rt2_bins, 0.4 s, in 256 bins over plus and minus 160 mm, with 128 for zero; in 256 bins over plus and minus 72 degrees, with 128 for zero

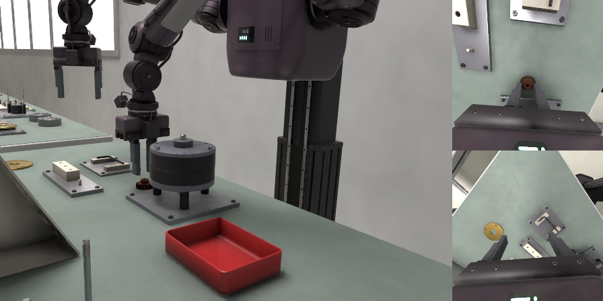R 453 -337 191, -1 0 -100, -77 64 0, 86. L 420 -57 46, 0 0 -100, -100 -1 0, 25. Base. Camera 855 725 293, -64 -74 -22, -76 65 4

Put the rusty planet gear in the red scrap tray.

0 128 128 128 128 128 128 47 128 128 128 128 128 128 198 128 128 128
